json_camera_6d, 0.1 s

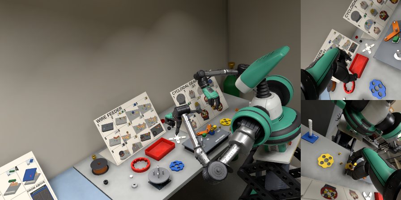R 406 41 1962, 13 87 48, 57 33 -76, 17, tips 15 30 124, 24 62 125, 7 62 125, -10 43 56, -22 42 51. L 134 161 1697, -5 85 53, 26 52 -81, 33, tips 15 -14 124, 15 -79 126, 7 -44 74, -10 -41 66, -21 -39 59. Base. Camera 1169, -12 -87 -48
{"right": {"position": [0.406, 0.041, 1.962], "rotation": [0.812, -0.370, 0.451, 0.568, 0.326, -0.755], "gripper": 0.017, "thumb": [0.015, 0.030, 0.124], "index": [0.024, 0.062, 0.125], "middle": [0.007, 0.062, 0.125], "ring": [-0.010, 0.043, 0.056], "little": [-0.022, 0.042, 0.051]}, "left": {"position": [0.134, 0.161, 1.697], "rotation": [0.965, -0.100, 0.243, 0.259, 0.522, -0.813], "gripper": 0.033, "thumb": [0.015, -0.014, 0.124], "index": [0.015, -0.079, 0.126], "middle": [0.007, -0.044, 0.074], "ring": [-0.010, -0.041, 0.066], "little": [-0.021, -0.039, 0.059]}, "base": [0.000, 0.000, 0.000]}

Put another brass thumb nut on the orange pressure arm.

{"right": {"position": [0.384, 0.070, 1.943], "rotation": [0.714, -0.410, 0.568, 0.689, 0.267, -0.674], "gripper": 0.002, "thumb": [0.017, 0.046, 0.119], "index": [0.022, 0.052, 0.122], "middle": [0.006, 0.055, 0.122], "ring": [-0.011, 0.043, 0.056], "little": [-0.021, 0.041, 0.051]}, "left": {"position": [0.135, 0.161, 1.697], "rotation": [0.965, -0.102, 0.243, 0.259, 0.523, -0.812], "gripper": 0.033, "thumb": [0.015, -0.013, 0.125], "index": [0.015, -0.080, 0.126], "middle": [0.007, -0.044, 0.073], "ring": [-0.010, -0.041, 0.066], "little": [-0.021, -0.039, 0.059]}, "base": [0.000, 0.000, 0.000]}
